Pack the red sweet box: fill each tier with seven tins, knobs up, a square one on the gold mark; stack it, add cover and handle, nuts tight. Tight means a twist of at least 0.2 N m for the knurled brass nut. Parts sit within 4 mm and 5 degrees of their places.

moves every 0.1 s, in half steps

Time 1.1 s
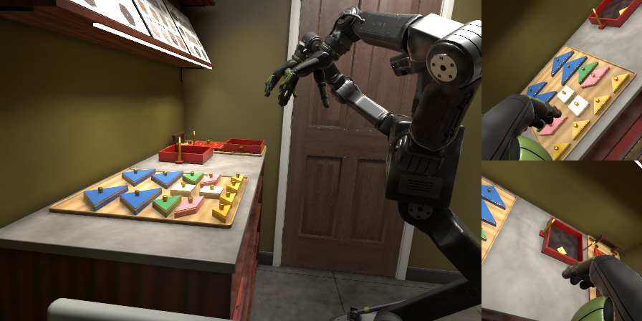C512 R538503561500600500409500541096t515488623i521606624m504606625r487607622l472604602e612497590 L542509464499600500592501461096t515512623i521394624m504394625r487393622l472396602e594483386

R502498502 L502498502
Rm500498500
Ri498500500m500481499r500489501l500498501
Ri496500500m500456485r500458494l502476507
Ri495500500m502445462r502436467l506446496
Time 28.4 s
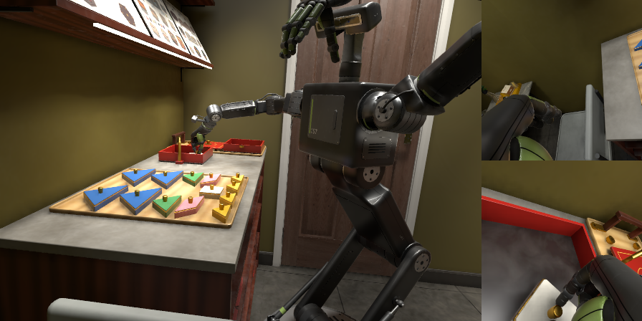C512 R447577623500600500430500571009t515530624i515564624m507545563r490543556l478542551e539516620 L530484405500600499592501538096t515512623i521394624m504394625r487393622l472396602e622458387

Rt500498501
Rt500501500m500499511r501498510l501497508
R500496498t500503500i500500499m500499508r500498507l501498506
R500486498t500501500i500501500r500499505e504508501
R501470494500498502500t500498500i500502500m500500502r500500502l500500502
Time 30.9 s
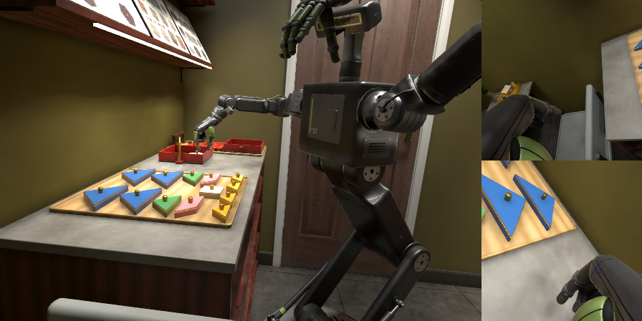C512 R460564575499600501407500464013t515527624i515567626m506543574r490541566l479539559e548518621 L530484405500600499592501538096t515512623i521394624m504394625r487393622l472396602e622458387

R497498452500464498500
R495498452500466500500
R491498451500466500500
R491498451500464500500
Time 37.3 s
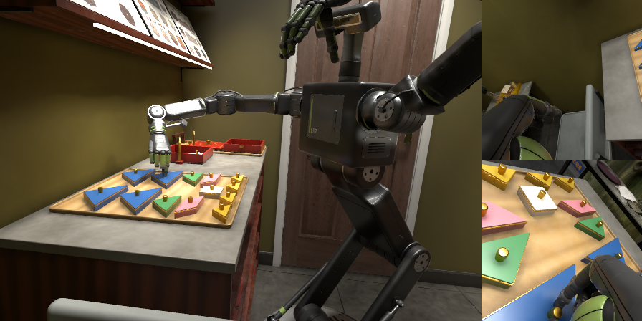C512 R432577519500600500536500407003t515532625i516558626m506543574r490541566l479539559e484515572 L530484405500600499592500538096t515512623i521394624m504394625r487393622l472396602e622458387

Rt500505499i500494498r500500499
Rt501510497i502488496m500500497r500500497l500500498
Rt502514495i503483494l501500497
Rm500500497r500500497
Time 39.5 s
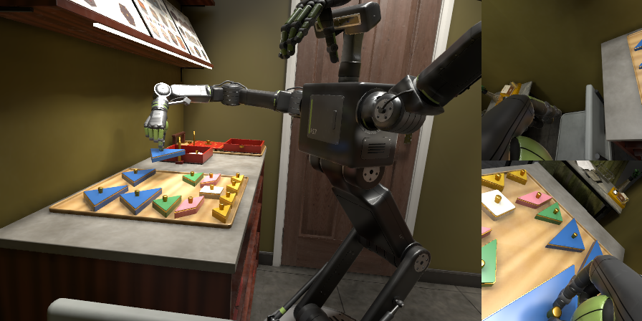C512 R426556530500600500503500400002t515534624i517557626m506545563r490543556l478542551e489505583 L530484405500600499592500538096t515512623i521394624m504394625r487393622l472396602e622459387

R485476537500534500500e521486527
R485482539500534500500e519492527
R487488539500534500500e519496527
R487494539500534502500e521496527
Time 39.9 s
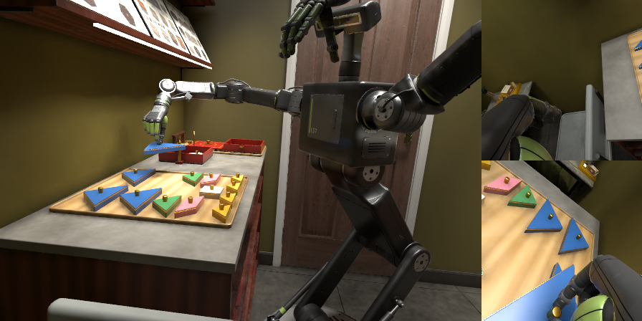C512 R421552539500600500475500403002t515534624i517557626m506545563r490543556l478542551e493503589 L530484405500600499592501538096t515512623i521394624m504394625r487393622l472396602e622458387

R487498541500534502500
R489494541500534500500
R489494541500534500500
R491498538500534500500
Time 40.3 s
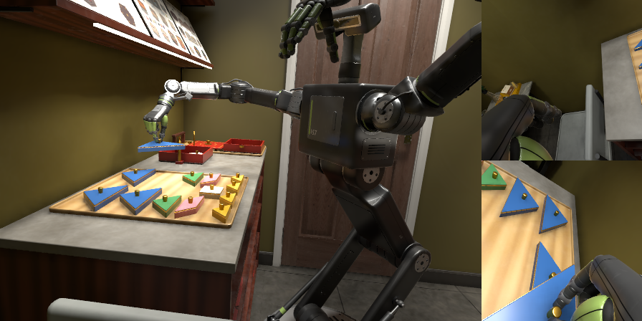C512 R418552548500600500451500413002t515534624i517557626m506545563r490543556l478542551e498503594 L530484405500600499592501538096t515512623i521394624m504394625r487393622l472396602e622459388

R491496538500534502500
R493494540500534502500
R493496540500534500500
R493496538500534500500
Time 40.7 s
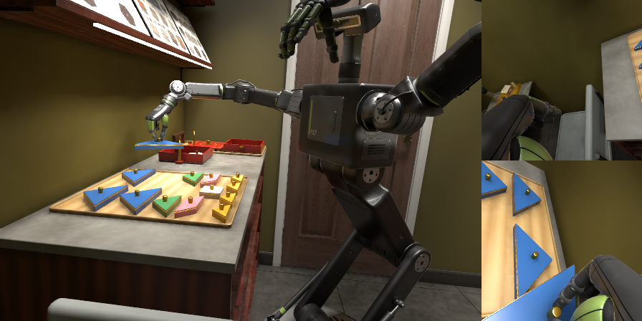C512 R416552557500600500430500428002t515534624i517557626m506545563r490543556l478542551e502504599 L530484405500600499592500538096t515512623i521394624m504394625r487393622l472396602e622459388

R493496538500536500500
R495496540500536500500e517494515
R495496542500534502500e517492515
R495494540502534502500
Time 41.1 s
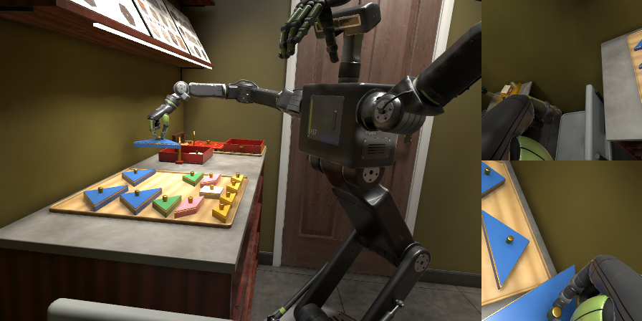C512 R414552566500600499414499449002t515534624i517557626m506545563r490543556l478542551e505503602 L530484405500600499592500538096t515512623i521394624m504394625r487393622l472396602e622459388

R497496539502534500500
R497496539500534500500
R497496539500534500500
R499494539500534500500t503515495i502485495
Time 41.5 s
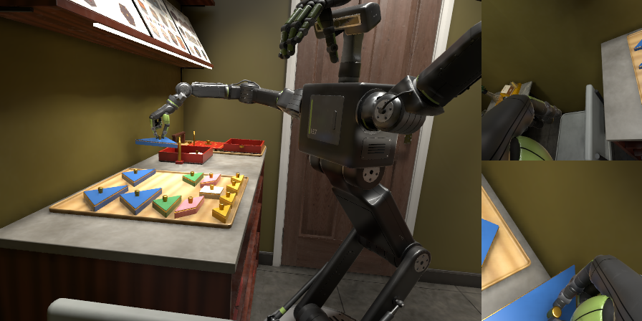C512 R412552574500600500404500473002t515534624i517557626m506545563r490543556l478542551e508503604 L530484405500600499592500538096t515512623i521394624m504394625r487393622l472396602e622459388

R501496540500534500500
R503496540500534500500
R503496540502534500500
R503496540502534500500
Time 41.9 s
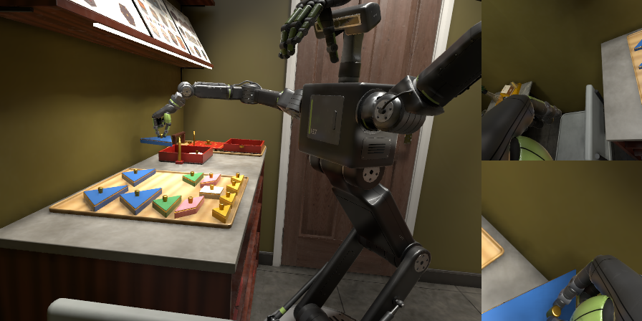C512 R412552582500600499400500495002t517534624i517557626m506545563r490543556l478542551e510504606 L530484405500600499592500538096t515512623i521394624m504394625r487393622l472396602e622459388

R503496540500534500500
R503496540500534502500
R503496540502534502500
R505496540502534500500
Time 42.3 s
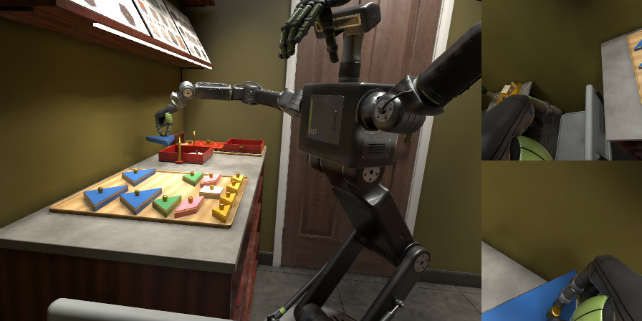C512 R412552592500600500402500520002t517534624i517557626m506545563r490543556l478542551e511505607 L530484405500600499592500538096t515512623i521394624m504394625r487393622l472396602e622459388

R507496539500536500500
R507496539500534500500
R507496539500534500500e497492496
R507496539500534500500
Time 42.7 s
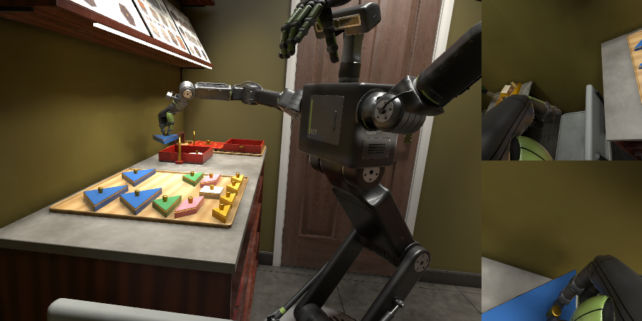C512 R413552602500600500412500548002t517534624i517557626m506545563r490543556l478542551e511504607 L530484405500600499592501538096t515512623i521394624m504394625r487393622l472396602e622459388

R508494541502534500500
R510496541502534500500
R512496541500534500500t500514495i502484494
R512498541500534500500
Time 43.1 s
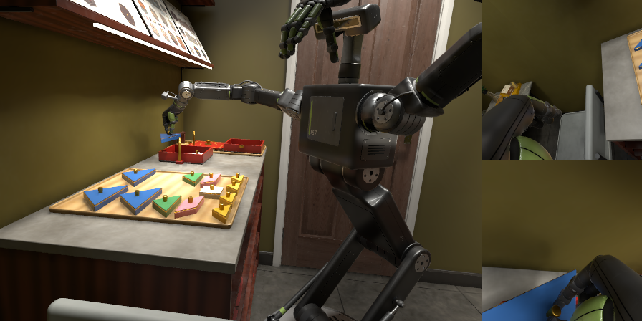C512 R415552611500600500427500569002t517534624i516557626m506545563r490543556l478542551e510504606 L530484405500600499592500538096t515512623i521394624m504394625r487393622l472396602e622459388

R514500540500534500500
R514506542502534500500
R514514540502534500500
R512526534500530500500
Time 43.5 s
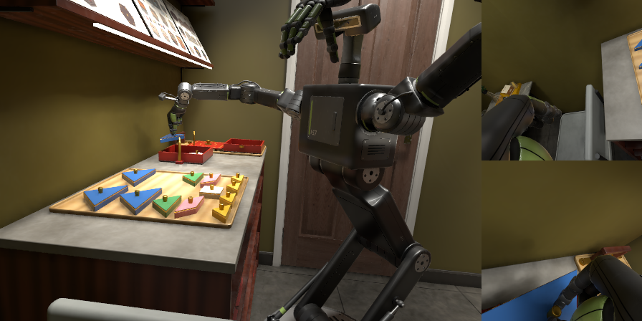C512 R417554620500600500445500583002t516534624i516557626m506545563r490543556l478542551e509504605 L530484405500600499592501538096t515512623i521394624m504394625r487393622l472396602e622459388

R512532530500526500500
R511534524500520500500
R507530517500516500500
R506522509500510500500
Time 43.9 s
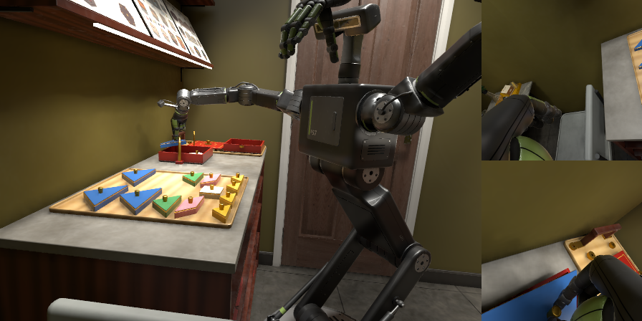C512 R419562626500600500462500592002t516534624i516557626m506545563r490543556l478542551e507505603 L530484405500600499592501538096t515512623i521394624m504394625r487393622l472396602e622459388

R503510506
R502502502
hold
hold
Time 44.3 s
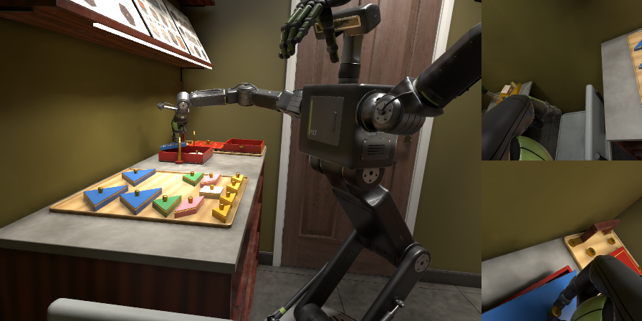C512 R419564627500600500463500593002t516534624i516557626m506545563r490543556l478542551e506506603 L530484405500600499592500538096t515512623i521394624m504394625r487393622l472396602e622459388

hold
hold
hold
R501494496
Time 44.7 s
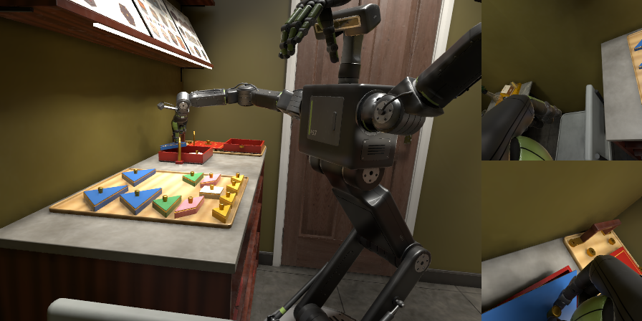C512 R419564627500600500463500593002t516534624i516557626m506545563r490543556l478542551e506506603 L530484405500600499592500538096t515512623i521394624m504394625r487393622l472396602e622459388

hold
hold
Rt500514496
hold
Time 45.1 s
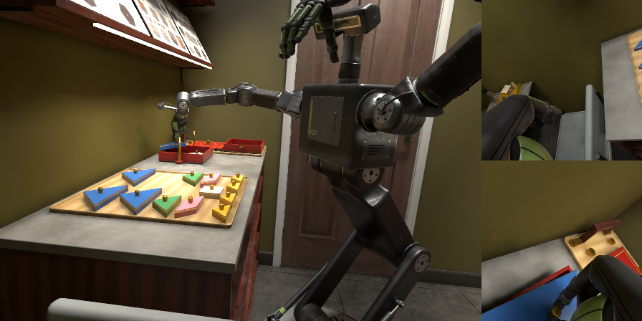C512 R419564627500600500463500593002t516534624i516557626m506545563r490543556l478542551e506506603 L530484405500600499592500538096t515512623i521394624m504394625r487393622l472396602e622459388

hold
R504496499501500504500
R506496497501498506500
R508496499502496510500
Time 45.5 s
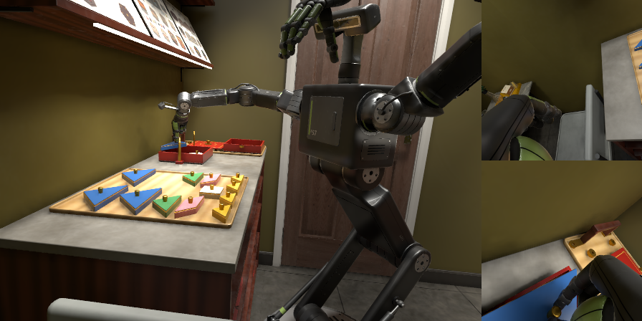C512 R419564627497600500462499593002t516534624i516557626m506545563r490543556l478542551e507506604 L530484405500600499592500538096t515512623i521394624m504394625r487393622l472396602e622459388

R508496499502494512500
R510498498503492514500
R508498497503492514500
R506502497502494510500
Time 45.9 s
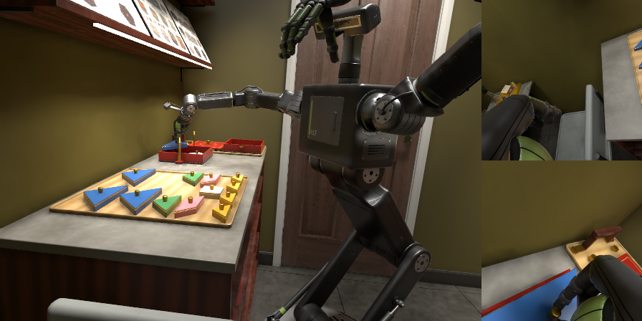C512 R420564627488599502458493590002t515534624i516557626m506545563r490543556l478542551e514509609 L530484405500600499592500538096t515512623i521394624m504394625r487393622l472396602e622459388

R504504497
R504508497
R502508498
R502508498
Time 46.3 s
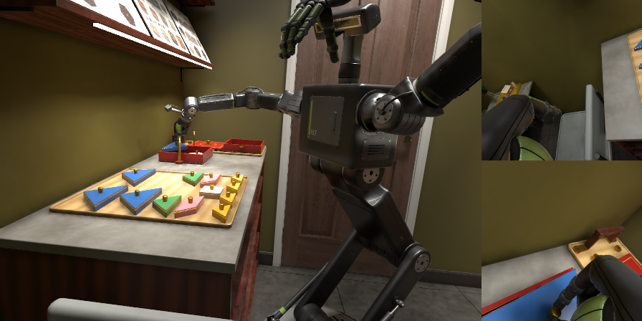C512 R420567626487599502457493590002t515534624i516557626m506545563r490543556l478542551e515510610 L530484405500600499592500538096t515512623i521394624m504394625r487393622l472396602e622459388

R502508498500500502500
R502508498
R502508500
R502506500
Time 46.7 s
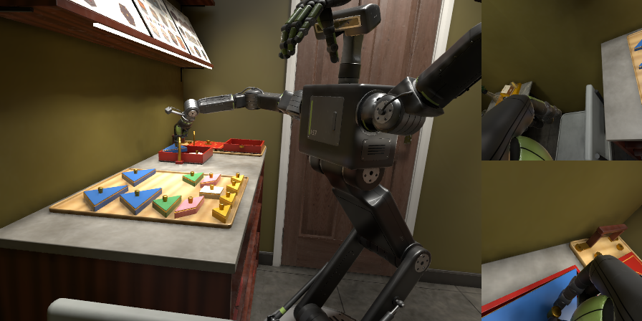C512 R420569627486599502457492590002t515534624i516557626m506545563r490543556l478542551e515510610 L530484405500600499592501538096t515512623i521394624m504394625r487393622l472396602e622459388

R502506500
R502508498
R502508498
R502508498
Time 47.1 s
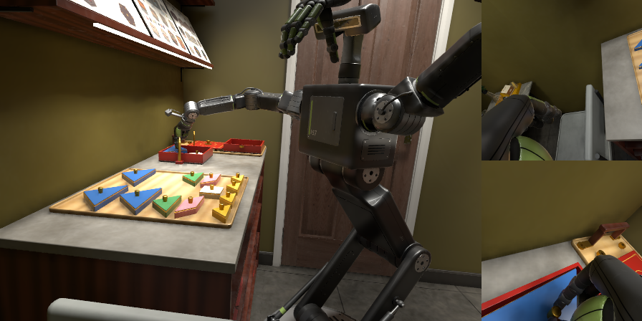C512 R420572626486599502457492590002t515534624i516557626m506545563r490543556l478542551e514510609 L530484405500600499592501538096t515512623i521394624m504394625r487393622l472396602e622459388

R502508500
R502508500
R502506500
R502506498
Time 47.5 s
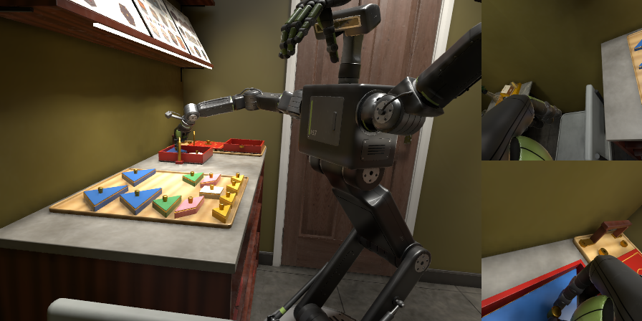C512 R420574627486599502457492590002t515534624i516557626m506545563r490543556l478542551e514510609 L530484405500600499592501538096t515512623i521394624m504394625r487393622l472396602e622459388

R502504498
R502502500
R502500500
hold
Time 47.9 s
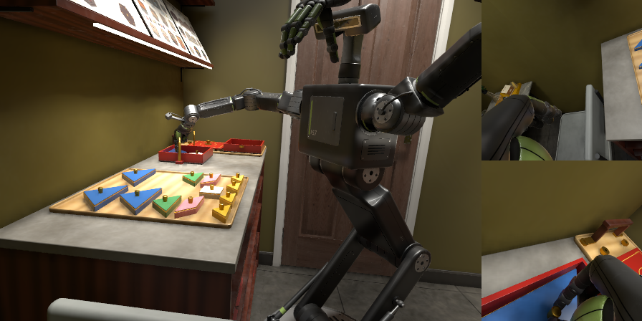C512 R420575627486599502457492590002t515534624i516557626m506545563r490543556l478542551e514511609 L530484405500600499592501538096t515512623i521394624m504394625r487393622l472396602e622459388

R502498498
R502500498
R502500498
Rt499514495i503483493
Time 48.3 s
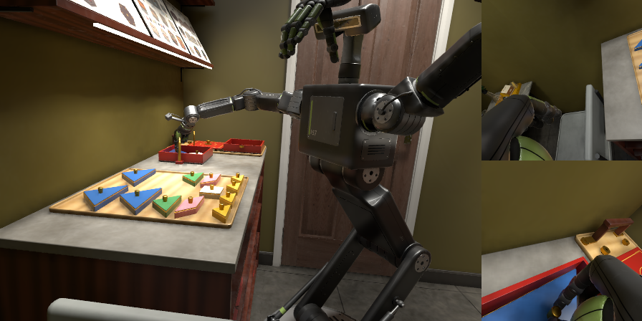C512 R420576627486599502457492590002t515534624i516557626m506545563r490543556l478542551e513511609 L530484405500600499592501538096t515512623i521394624m504394625r487393622l472396602e622459388

R502498500
R502500500
hold
hold
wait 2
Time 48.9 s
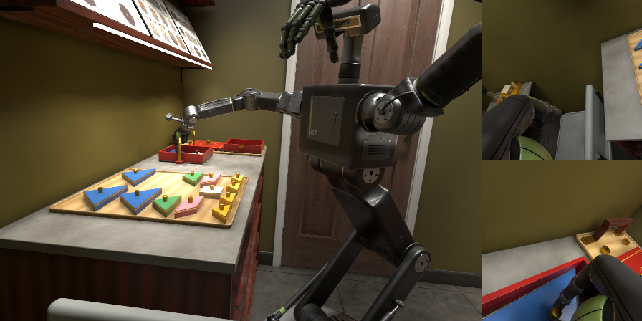C512 R421576627486599502457492590002t515534624i516556626m506545563r490543556l478542551e513511609 L530484405500600499592501538096t515512623i521394624m504394625r487393622l472396602e622459388

R500498498500502500500
R500498498500504500500
R498496498500504500500
R498498498500504500500
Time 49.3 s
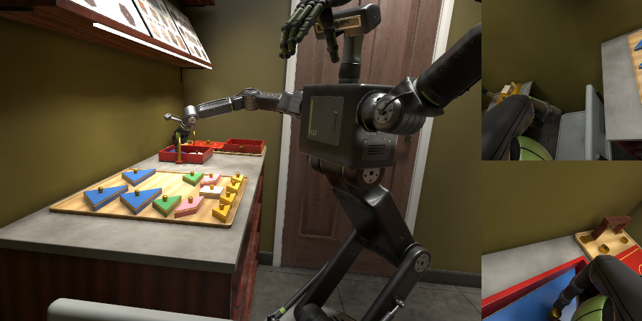C512 R420576627486599502459493591002t514534624i516556626m506545563r490543556l478542551e512511608 L530484405500600499592501538096t515512623i521394624m504394625r487393622l472396602e622459388

R498498498502504502500t502515495i503485494
R500496500502504502500
R500496500500502500500
hold
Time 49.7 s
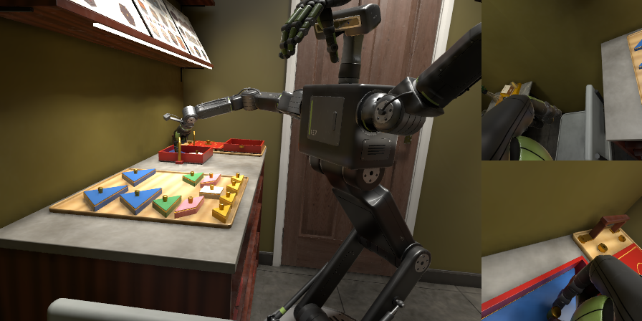C512 R420576627486599503462492592002t515534624i517556626m506545563r490543556l478542551e511510607 L530484405500600499592501538096t515512623i521394624m504394625r487393622l472396602e622459388

hold
R502498498t501513496i502486495
Rt500506498i500494498
Rt500499500i500501500
Rt500497500i500502500
Rt500495500i500504500
Rt500494500i499508499m500499503r500498502l500499502
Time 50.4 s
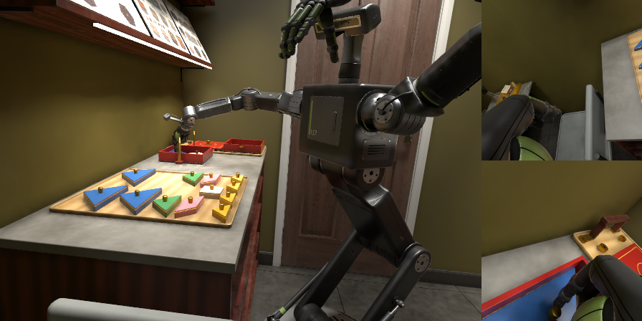C512 R420576627486599503461492592007t515531624i517560626m506545563r490543556l478542551e511510607 L530484405500600499592501538096t515512623i521394624m504394625r487393622l472396602e622459388

Rt500494500i498507499m500500504r500499504l500499503
Rt500494500i499504499m500498506l501497504
Rm500500507r500499506l501499505
Ri500499500m500501504
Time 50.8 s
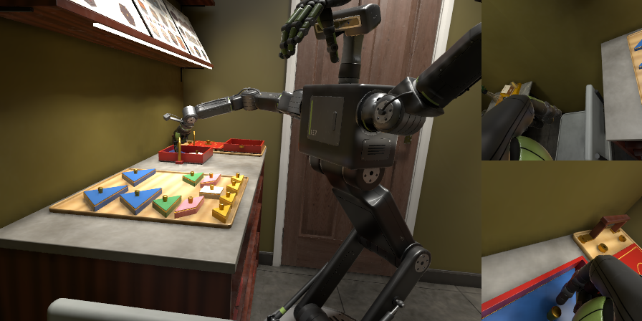C512 R420576627486599503461492592013t515526624i516566625m506543571r490540562l479539556e511510607 L530484405500600499592501538096t515512623i521394624m504394625r487393622l472396602e622459388

Rm500501504r500499505l500500503
Rt500498501r500500502
Rr500500502l500500502
Rm500500502
Rt500499501i499502500
R502496498498500498500
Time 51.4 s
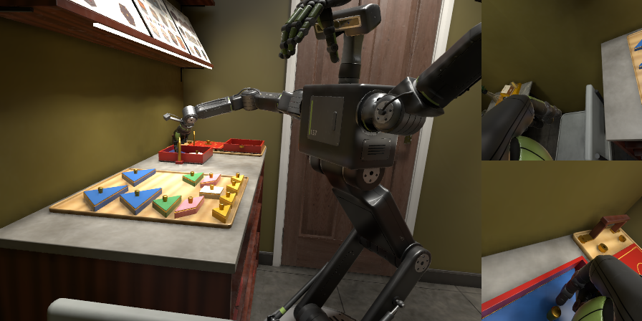C512 R420576627486599503461492592013t515526624i516565625m506544574r490540566l478539559e511510607 L530484405500600499592501538096t515512623i521394624m504394625r487393622l472396602e622459388

R500492498493500497500
R498478498491498498500
R497462496491496496500t500501499
R491450485493490497500t500502499
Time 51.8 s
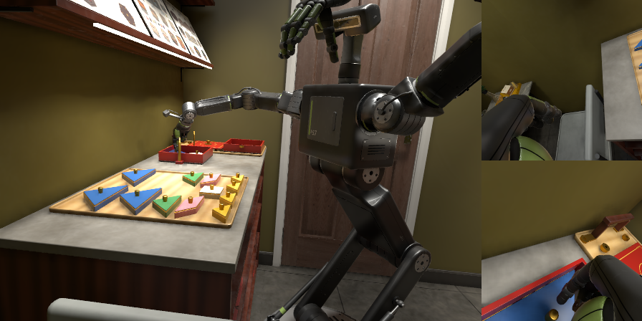C512 R419573626489599497460499592015t515525625i515567625m507544575r490540566l478539560e511510607 L530484405500600499592500538096t515512623i521394624m504394625r487393622l472396602e622459388

R482442467498478498500
R476450456502468498500
R471464451502464498500
R470480449502464500500
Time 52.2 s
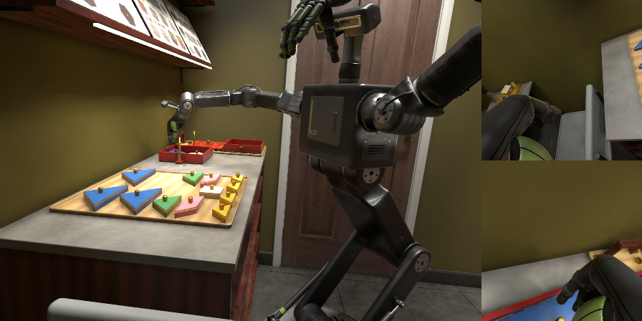C512 R414563618492599494442500581014t515527624i515567625m507544575r490540566l478539560e510508606 L530484405500600499592501538096t515512623i521394624m504394625r487393622l472396602e622459388

R473492450502464500500
R476496449500464500500
R478496447500462500500
R478496447502462500500
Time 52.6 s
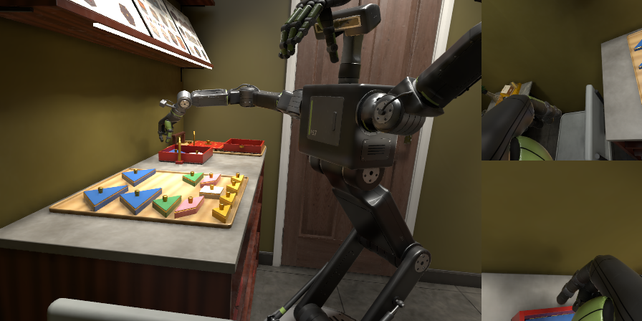C512 R409562609494600493424500565014t515527624i515567625m507544575r490540566l478539560e508507605 L530484405500600499592501538096t515512623i521394624m504394625r487393622l472396602e622459388

R478496447502464500500
R480496447502464500500
R482496448502464500500
R484496448500464500500
